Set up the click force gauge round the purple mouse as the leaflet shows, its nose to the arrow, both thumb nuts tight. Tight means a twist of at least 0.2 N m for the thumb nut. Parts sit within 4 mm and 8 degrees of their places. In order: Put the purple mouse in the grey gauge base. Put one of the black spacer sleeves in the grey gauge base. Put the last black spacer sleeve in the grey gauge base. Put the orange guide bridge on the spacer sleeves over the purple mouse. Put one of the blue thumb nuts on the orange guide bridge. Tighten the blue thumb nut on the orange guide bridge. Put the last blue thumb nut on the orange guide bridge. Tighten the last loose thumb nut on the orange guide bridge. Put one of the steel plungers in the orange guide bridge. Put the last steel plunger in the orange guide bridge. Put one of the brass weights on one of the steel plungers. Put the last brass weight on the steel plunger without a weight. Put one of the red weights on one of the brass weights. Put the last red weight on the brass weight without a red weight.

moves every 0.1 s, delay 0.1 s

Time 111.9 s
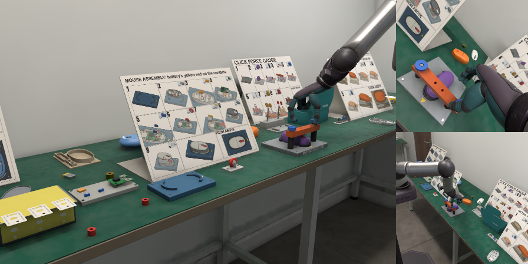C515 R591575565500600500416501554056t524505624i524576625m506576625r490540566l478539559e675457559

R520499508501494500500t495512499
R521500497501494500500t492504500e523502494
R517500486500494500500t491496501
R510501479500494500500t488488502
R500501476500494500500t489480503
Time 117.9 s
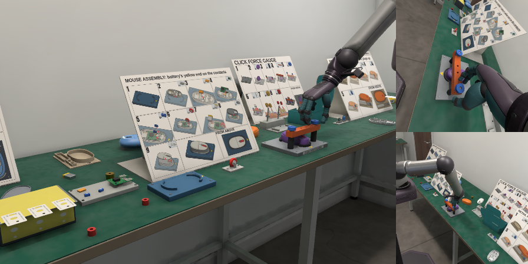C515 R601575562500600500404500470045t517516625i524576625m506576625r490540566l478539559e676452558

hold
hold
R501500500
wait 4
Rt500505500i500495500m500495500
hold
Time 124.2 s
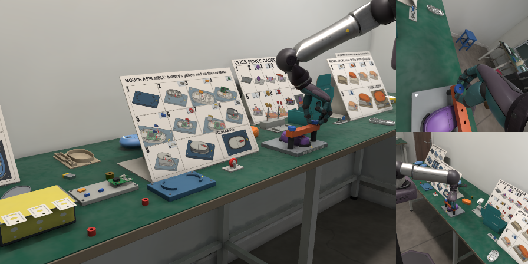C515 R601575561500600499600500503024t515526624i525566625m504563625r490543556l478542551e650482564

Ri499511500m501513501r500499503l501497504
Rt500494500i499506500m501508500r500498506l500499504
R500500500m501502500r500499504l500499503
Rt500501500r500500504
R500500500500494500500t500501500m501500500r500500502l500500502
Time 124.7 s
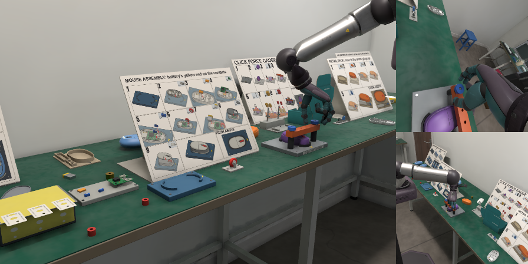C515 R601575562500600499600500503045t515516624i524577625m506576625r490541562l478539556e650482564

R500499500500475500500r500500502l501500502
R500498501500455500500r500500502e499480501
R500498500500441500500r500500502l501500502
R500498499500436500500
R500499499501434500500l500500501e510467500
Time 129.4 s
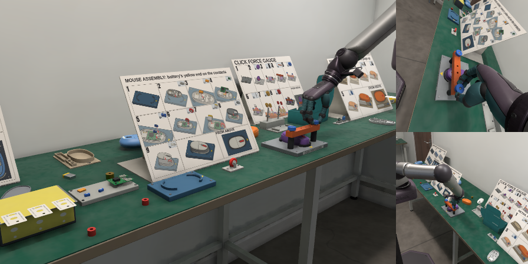C515 R601575562500600500404500471018t516530624i524562625m506562625r490541564l479539558e686460556

R501499499500517500500t503535484i496481492m499482491r500500497l501501497
R501499499500531500500
R500499499501541500500r500500497l500500498
R500499500501545500500t505534485l500500498
R500499500501546500500e472478503
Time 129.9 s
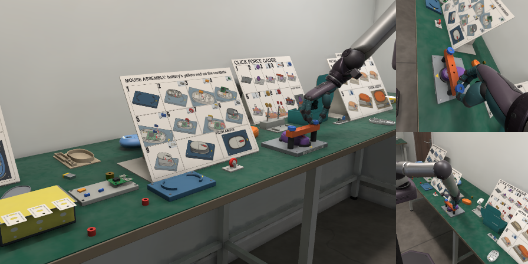C515 R601575562500600500400500504016t513531624i524562625m504562625r490541560l479540554e684456556

R500499501501546500500i497481493r500501497l500501498
R501499501501546500500
R501499501501546500500
R501499501501546500500t509534484m501483492r499501499l500501499
R501499501500546499500
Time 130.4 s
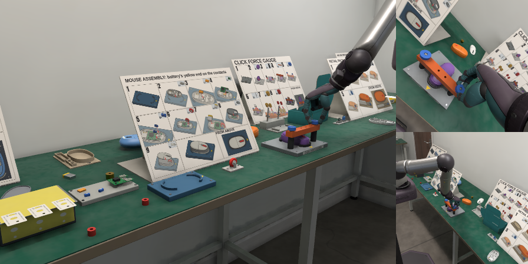C515 R601575562499600500427500569015t510531623i525560625m505561625r490542557l479541552e671450558

R501499501500546499500e469511508
R501499501500546499500t512535484r500501499
R502499500501546499500
R502499500501543499500e475520507
R502499500500535499500t515535484m499482491
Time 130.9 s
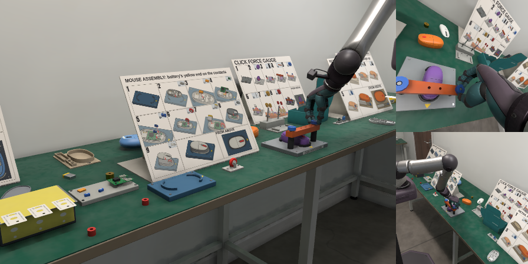C515 R601575562500600500483500598015t508531623i526559625m507562625r490543556l478542551e659456561

R502499500500526499500
R503499500500520499500t518535484m498481491
R501499499500494500500
Rt519535483i495482492
hold
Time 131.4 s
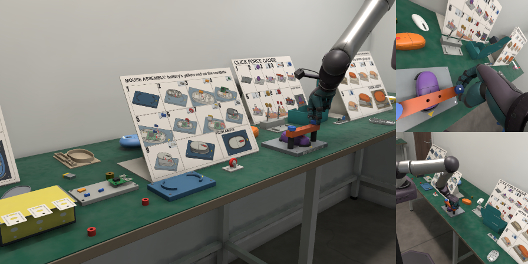C515 R601575562500600501500499600014t508531623i525560625m506560625r490543556l478542551e655459562

hold
Rt518536483i496480491m499484492
R499499499500504501500
R500499499500510501500e498509501
R499499499500516501500t518536482i494479491m501486493
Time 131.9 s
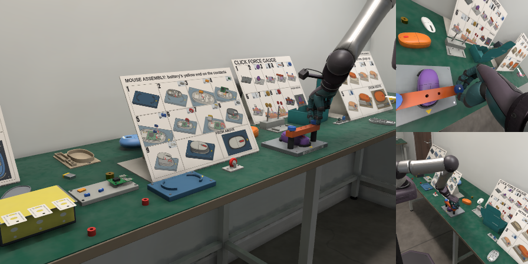C515 R602575562500600500495500600014t511531623i526561625m504558624r490543556l478542551e657457562

R498499499500520500500i494478490m501490494
R497499499500522500500
R496499499500522500500
R495499500500519500500i490476488m501494497
hold
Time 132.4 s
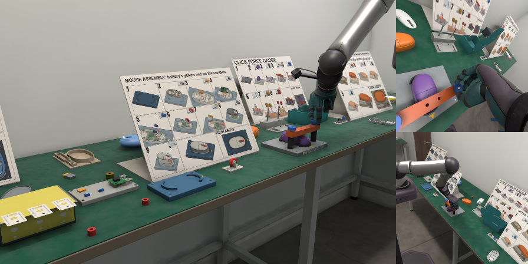C515 R603575562500600500523500597009t511533623i531560625m505554622r490543556l478542551e654461563

Rt519534483i489475488m501494498
hold
hold
R500500499500500500500i493475488
hold
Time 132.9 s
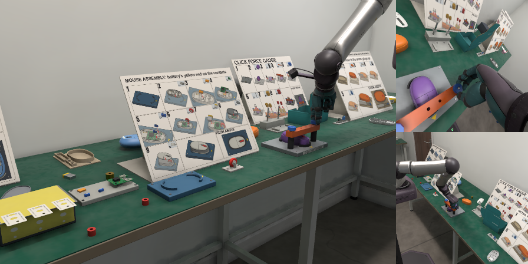C515 R603575562501600500529499596011t511533623i526562626m505555623r490543556l478542551e652462563

hold
Ri499476490m500498500
R496499501m500501501
R500500499500500500500
Rt516531484i504480492m500496496
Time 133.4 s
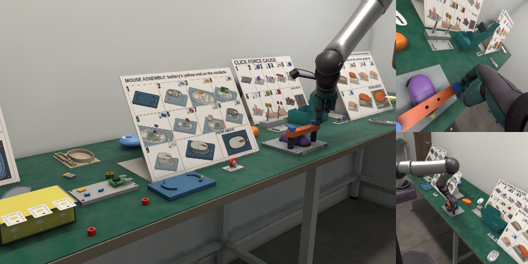C515 R604575561502600500529500596005t516536622i516561625m505549621r490543556l478542551e653462563

R497499503t502528486
Ri503483493
Rt500530485i500479492m500496499
Rt504523488
Rt502517491m499494498
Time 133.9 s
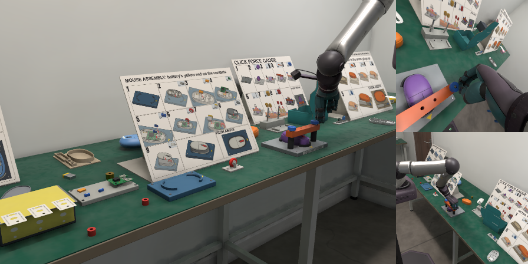C515 R606575562503600500530499595000t517550617i524555624m506548619r490543556l478542551e653462563

Rt502517492i495483494m499493498
Rt501514494i495485494m500495499
Rt501500500i498495497m500507503r500499502l500499501
Rt499478506i502511500m501523507r500498507l501499503
Rt499466507i501520501m502532508r500498506l501498507
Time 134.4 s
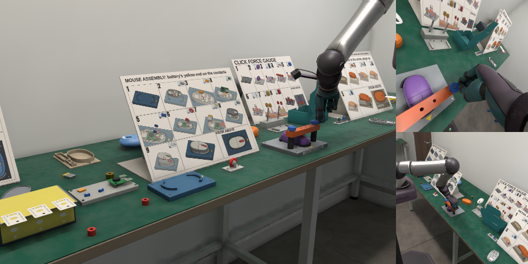C515 R606575562503600500530499595000t516553617i523559625m505544617r490541558l478541552e653462563

Rt499461508i501517501m501530509l501498507
Rt499454507i500511500r500500502
Rt503452505m500509501r500500502l500500502
Rt506449504r500500502
Rt507471500r500500502
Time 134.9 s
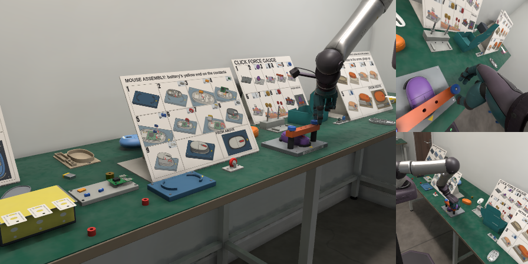C515 R604575562501600500529499596048t513513624i524576625m506575625r490540564l479539559e653461563

Rt502506501r500500502
Rt500518501
Rt499518501
Rt498510500
hold
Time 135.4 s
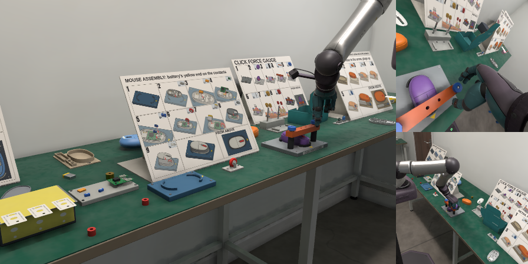C515 R603575561502600500529499596046t516516625i524577625m506576625r490540566l479539559e652462563

hold
hold
R500499500500494501500
R496499501500477502500
R493499502500458502500e518479496
R492499501500445501500e523475494
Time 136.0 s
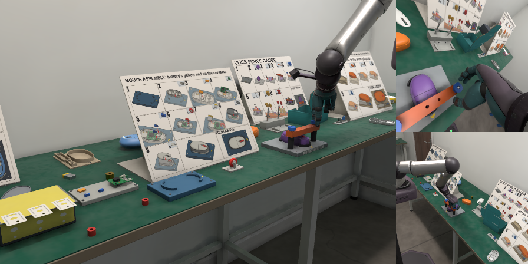C515 R603575562501600500522500598045t515517625i524577625m506576625r490540566l479539559e653461563

R494498501500439501500e530473492
R497498500500437500500e536473491
R500499499500436500500
R502500498500436500500
R503500499500436500500
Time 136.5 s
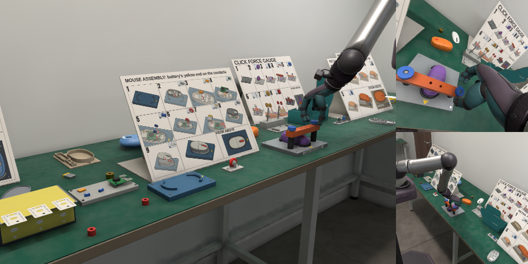C515 R600575563500600500443500582045t515517625i524577625m507576625r490540566l479539559e664450560

R503500499500437500500
R504499500500437500500
R504500500500437500500e546536495
R504500501500443500500e532538498
R503499501500461500500
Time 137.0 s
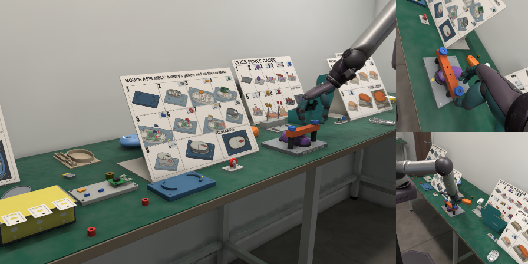C515 R600575562500600500400500506045t515517625i524577625m507576625r490540566l479539559e682454557

R502499501499479501500
hold
hold
R500499499500500500500
hold
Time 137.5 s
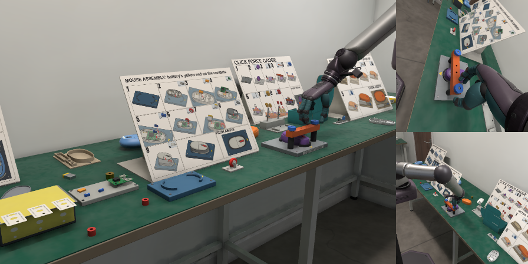C515 R601575563500600499404500472045t515517625i524577625m507576625r490540566l479539559e686462556

hold
R501499498
R502499497
hold
hold
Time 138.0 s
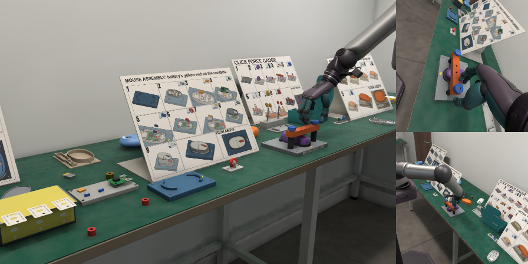C515 R601575563500600499404500472045t515517625i524577625m507576625r490540566l479539559e686461556

hold
hold
Rt500504500i500495500m500495500
hold
Rt500504500i500495500m500495500
Rt500505500i500495500m500495500
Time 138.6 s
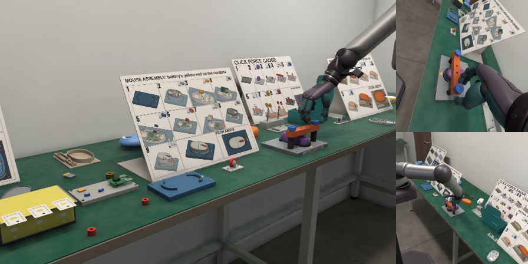C515 R601575562500600499404500472037t515520625i524572625m506572625r490540566l479539559e686461556

Rt500505500i500495500m500495500
Rt500505500i500495500m500495500
Rt500505500i500495500m500495500
Rt500505500i500495500m500495500
Rt500505500i500497500m500495500
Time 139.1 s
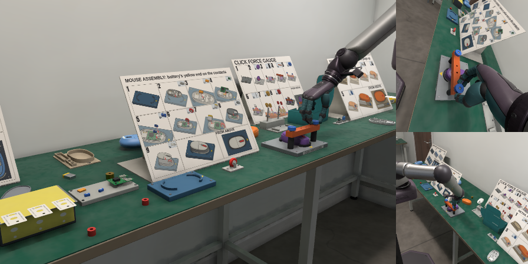C515 R601575562500600499404500472023t515527625i524566626m506565625r490540566l479539559e686461556

Rt500503500i500500499m500495500
R501500499500508500500t501507498i499495499m500497499
R501500498500522500500t502521492i498488496m499491495r500500498l500500498
R501500498500535500500t503528489i498484495m499488493r500500497
R501499498500542500500i498486495m499488494l501500497
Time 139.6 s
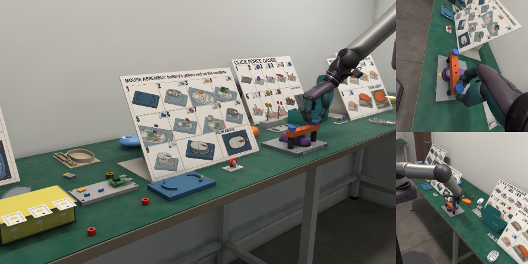C515 R601575562500600499401500485017t513530624i523563625m506562625r490540565l479539558e686460556

R500499499500545500500t507528489i498486495m499487494r500500497
R500499499501546500500t510531487i497485495m499485493r500500497l501501498
R501498500501546500500t514535485i497485495m499482492l500500498e463481505
R502498500501546499500t517536483i497485494m499481491r500500497l500500498
R502498500501541499500t520535484l500500498e468495505
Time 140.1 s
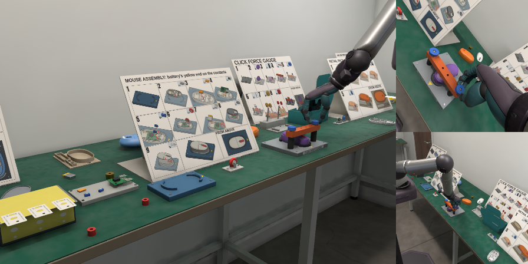C515 R601575562499600499411499546013t504533622i524560625m505561625r490540561l479540555e676450557

R502498500501532499500t522534484i496484493r500501497l500501498
R500499499500492500500
Rt524534484m502484492l500501498
R501499499t526534483i496484493r500501499
hold
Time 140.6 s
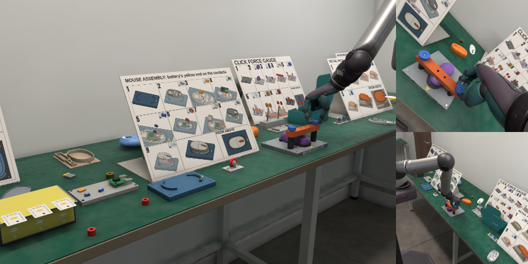C515 R601575562499600499418499558012t505533623i525561625m505559624r490541557l478541552e672449558

Ri495480492r499501499l500501499
R499499498
R499499498500501500500t522535482i495479491r499501499
hold
hold
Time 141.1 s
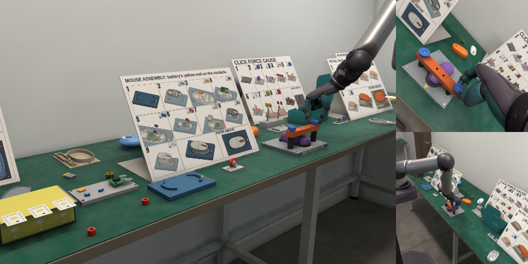C515 R602575563499600499417499556012t511533623i523563625m507556623r490542556l478542551e673449557

Rt518535482m498489494
R497499494
Rt513524491i497485494m499493496
Rt503506499i499496499m501500500
Rt500498500i500501500m501507503
Rt500496500i500503500m501509503
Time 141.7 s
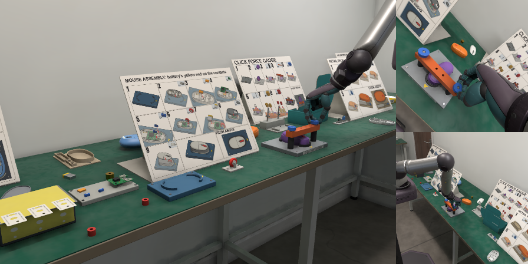C515 R602575564499600499417499556010t512533623i525564626m506551621r489543556l478542551e673448557

Rt501494500i500506500m502514503r500500501l500500501
Rt503484500i500515499m501522503r500500503l500498504
Rt503486501i499511500m501526504r500499503l500499503
Rt502492501i499506500m500520502r500498507l501498505
Ri499500500m499506501l501500503
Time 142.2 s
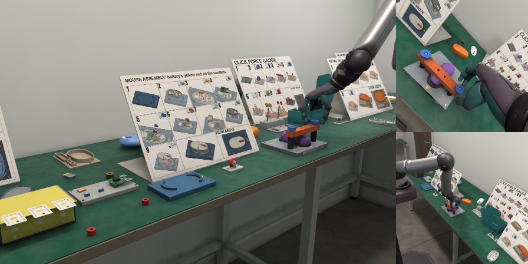C515 R601575562499600499417500556041t514518624i525577625m507572624r490542559l478540554e672449557

Rt501501500m499499501r500500504l500501503
R501497499i500499500r500500502l500500502
R500488498m500498500r500500502
R499479501
R496473510500502500500l501500501
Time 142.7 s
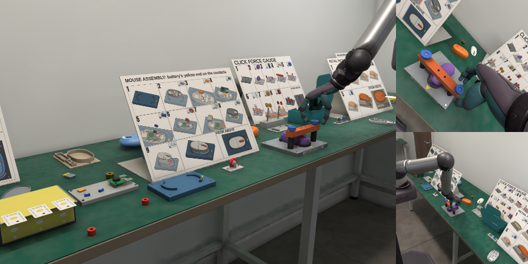C515 R601574562499600499417500556045t515517624i524576625m506577626r490541565l478540558e672448557

R493475525500504500500l501500501
R487482545500506500500
R483491561500507500500l500499501
R481497571500508500500
R480500576501508499500
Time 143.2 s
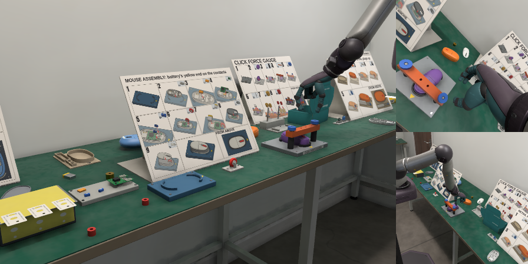C515 R597566577499600499421500562045t515517624i524576626m506577625r490541566l478539559e664439555

R480501577501508499500
R479502577501508499500
R480503577501509500500
R480504575501508500500
R483508568501508500500
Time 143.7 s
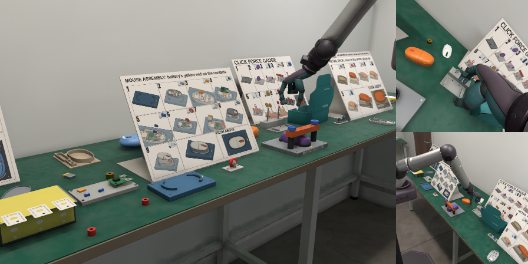C515 R589567606500600499428501569045t515517624i524576626m506577625r490541566l478539560e651443558

R486513555501506500500
R491519536501505500500
R495520519
R499515507501502500500
hold
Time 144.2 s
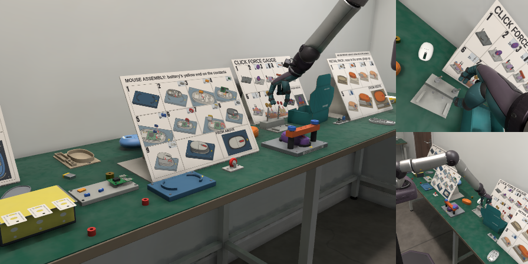C515 R584573628500600499434501575045t515517624i524576626m506577625r490541566l478539560e639456560

R501502500
hold
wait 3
R501499499
R502499499
hold
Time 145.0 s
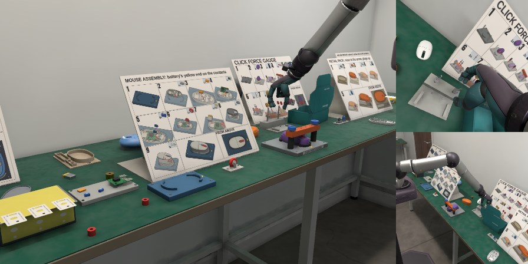C515 R584575628500600500435500576045t515517624i524576626m506577625r490541566l478539560e638458561

hold
hold
R501504500t500502500i500497500m500498500
R502510500501500500500t500505500i500495500m500495500
R502516500i500495500m500495500
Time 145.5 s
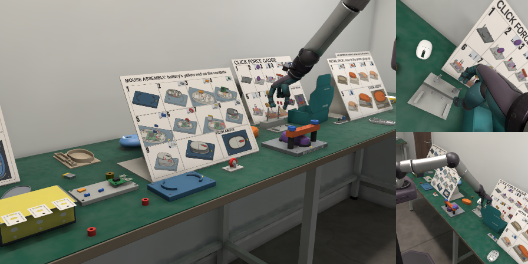C515 R584576628500600500435500576042t515518624i524575626m506576625r490541566l478539560e638458561

R501518499t500504500i500496500m500495500
R500515500t500501500i500499500m500499500
R500513499t500507499i500496499m500496499r500500499l501500499
Rt500502500i500499500m500499500r501500500l501500500
Rt500506499i500496499m500496499r500500499l501500499
